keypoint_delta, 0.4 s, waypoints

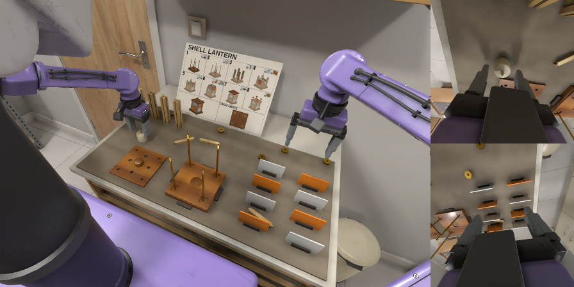R 264 409 404, 0 100 0, 92 0 -40, 94. L -271 568 623, 0 100 -1, 91 0 -40, 58. Base. Camera 626, 2 71 70, 100 -3 0

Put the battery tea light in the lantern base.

L500519499500499501500499501 B500500500
